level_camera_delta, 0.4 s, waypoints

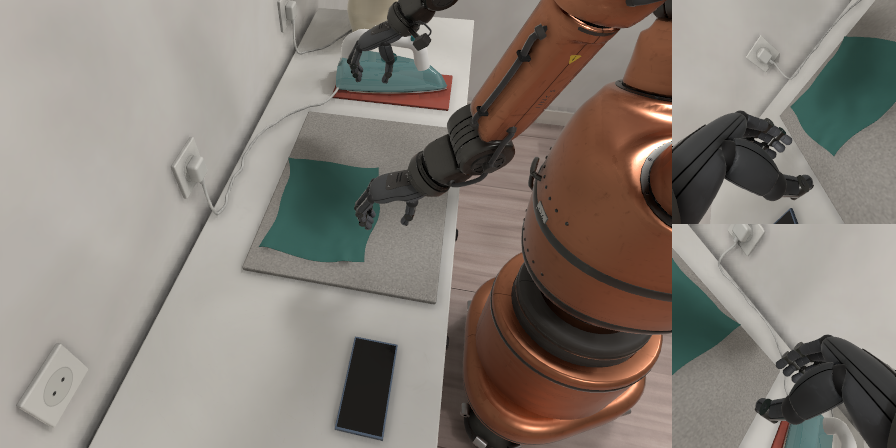R 55 543 832, -1 100 0, -98 -1 22, 40, tips 13 13 104, 18 65 105, 3 66 105, -10 66 102. L 64 573 485, -1 100 0, 98 1 -21, 41, tips 13 -12 104, 18 -65 105, 3 -66 105, -11 -66 102. Camera 730, -2 77 64, 100 3 0

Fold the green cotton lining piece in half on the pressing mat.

R497557442500498502487t501511499i500492499m500494499r500496500 L475541523500498502491t500494500i500505500m500504500r500503500
